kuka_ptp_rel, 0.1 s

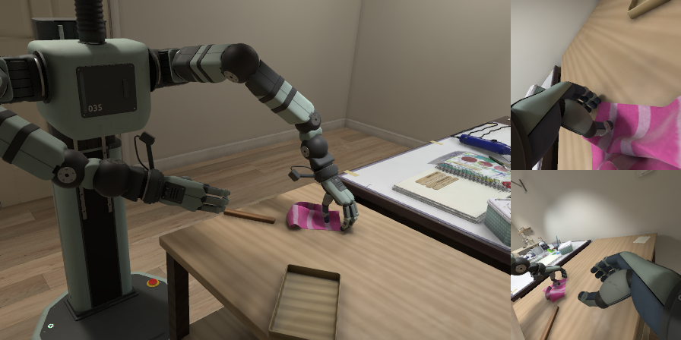R joints 102 32 50 101 -17 2 -9, 528 48 174, -20 91 -37, 98 21 0, 39, tips 12 13 104, 18 65 105, 3 65 105, -10 66 102. L joints 105 0 -43 82 -36 16 14, 586 387 12, 0 -1 -100, -99 -14 0, 37, tips 13 -15 104, 18 -64 105, 3 -64 105, -10 -64 102. Torso joints 665. Camera 1144 -387 544, -69 61 -39, 64 76 5

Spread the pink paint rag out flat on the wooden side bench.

R: PTP_REL {A1 -0.04, A2 -0.07, A3 0.01, A4 -0.13, A5 0.01, A6 -0.05, A7 0.05}
R: GRIP(39.6)
L: PTP_REL {A1 -0.29, A2 0.07, A3 0.15, A4 -0.32, A5 0.19, A6 0.00, A7 0.14}
L: GRIP(27.9)
L: SET_middle({middle_x 0.0, middle_y 1.0, middle_z 0.0})
L: SET_ring({ring_x 0.0, ring_y 1.0, ring_z 0.0})
